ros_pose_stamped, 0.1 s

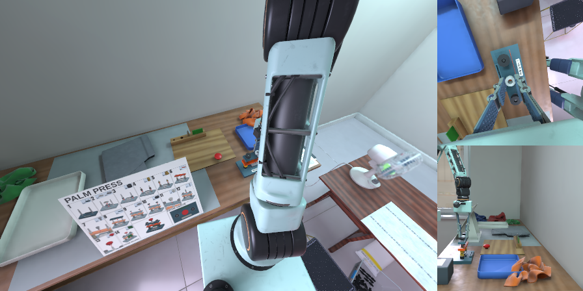R 388 -172 145, 0 0 -100, -98 -19 0, 23. Base. Camera -6 119 736, 62 -13 -78, -21 -98 0
pose: {position: {x: 0.3875, y: -0.1724, z: 0.1449}, orientation: {x: 0.771, y: -0.637, z: -0.001, w: 0.001}}
gripper: {position: 0.0233}
base: {forward: 0.0000, left: 0.0000, turn_left: 0.000}

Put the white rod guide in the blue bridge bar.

pose: {position: {x: 0.3878, y: -0.1717, z: 0.1431}, orientation: {x: 0.771, y: -0.637, z: 0.000, w: 0.000}}
gripper: {position: 0.0003}
